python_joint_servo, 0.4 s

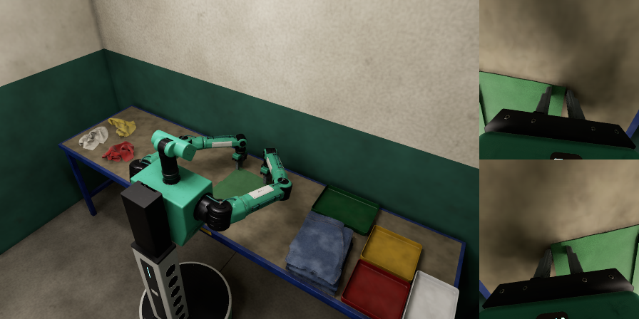R joints 78 19 -89 60 85 -86 -46, 718 -128 19, -10 1 -100, -99 5 10, 30. L joints 77 13 -85 53 82 -88 -53, 732 97 19, -10 1 -100, 99 -5 -10, 30. Torso joints 605. Base. Camera -679 -877 1470, 64 44 -63, 57 -82 0
right.servo_j([1.362, 0.325, -1.553, 1.045, 1.491, -1.496, -0.801])
right.gripper.move(0.030)
left.servo_j([1.339, 0.222, -1.490, 0.924, 1.427, -1.532, -0.917])
left.gripper.move(0.030)
torso.move(0.605)
base.move(0.000, 0.000, 0.000)

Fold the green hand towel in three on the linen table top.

right.servo_j([1.354, 0.319, -1.553, 1.032, 1.487, -1.489, -0.809])
left.servo_j([1.332, 0.218, -1.491, 0.916, 1.423, -1.526, -0.921])
